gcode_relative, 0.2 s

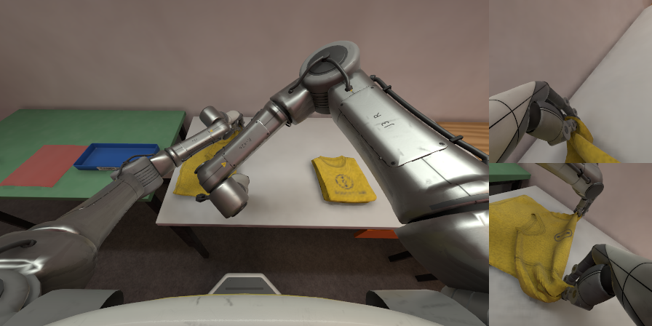R 444 32 883, 4 0 -100, 98 -19 4, 0, tips 18 46 134, 27 58 137, 5 47 133, -11 51 132. L 833 31 884, 26 -16 -95, -80 52 -30, 0, tips 20 -57 129, 28 -62 136, 6 -57 134, -11 -53 131. Base. Head 0 50. Camera 134 2 1449, 64 0 -77, 0 -100 0

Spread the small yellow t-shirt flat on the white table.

T1 G91 G1 X-0.3 Y-21.2 Z-13.3 A0.0 B0.3 C-0.9 S0.5
T2 G91 G1 X0.5 Y-20.5 Z-13.4 A0.2 B0.4 C-0.5 S0.0
